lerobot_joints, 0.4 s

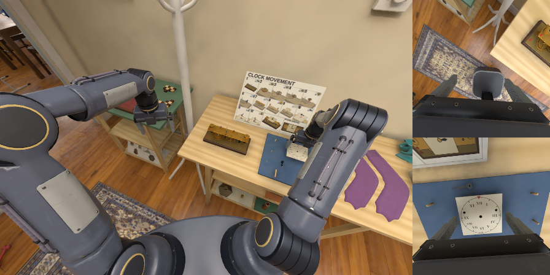R joints 29 45 -20 71 -1 51 -12, 457 -554 45, 0 0 -100, -49 -87 0, 110. L joints -16 29 -1 86 -20 72 23, 496 142 250, 0 0 -100, 0 -100 0, 110. Torso joints 506. Base. Camera 50 -11 737, 62 -7 -78, -11 -99 0
{"right_j1.pos": 28.7, "right_j2.pos": 45.2, "right_j3.pos": -20.3, "right_j4.pos": 71.4, "right_j5.pos": -0.8, "right_j6.pos": 51.5, "right_j7.pos": -11.6, "right_grip.pos": 100, "left_j1.pos": -16.0, "left_j2.pos": 29.5, "left_j3.pos": -0.6, "left_j4.pos": 85.5, "left_j5.pos": -20.0, "left_j6.pos": 71.6, "left_j7.pos": 22.9, "left_grip.pos": 100, "t1.pos": 505.8, "forward.pos": 0.0, "left.pos": 0.0, "turn_left.pos": 0.0}

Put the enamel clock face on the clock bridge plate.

{"right_j1.pos": 29.4, "right_j2.pos": 46.7, "right_j3.pos": -20.0, "right_j4.pos": 71.3, "right_j5.pos": -0.5, "right_j6.pos": 50.0, "right_j7.pos": -11.8, "right_grip.pos": 100, "left_j1.pos": -16.0, "left_j2.pos": 29.5, "left_j3.pos": -0.6, "left_j4.pos": 85.5, "left_j5.pos": -20.0, "left_j6.pos": 71.6, "left_j7.pos": 22.9, "left_grip.pos": 100, "t1.pos": 505.8, "forward.pos": 0.0, "left.pos": 0.0, "turn_left.pos": 0.0}
